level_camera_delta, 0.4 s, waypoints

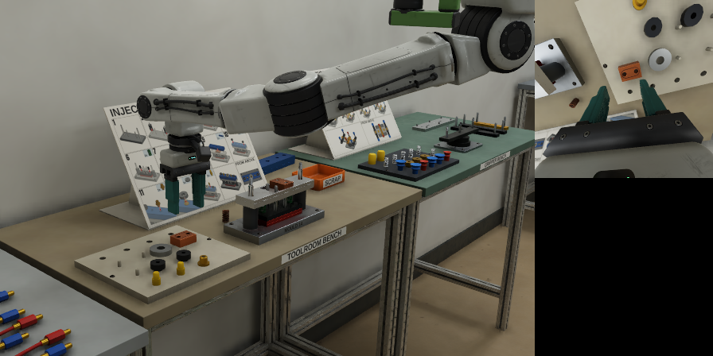R -165 474 1330, 0 100 0, -73 0 -68, 55. Base. Camera 570, 1 30 96, 100 -2 0

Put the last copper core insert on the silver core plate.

R494542483500490500500 B500500500
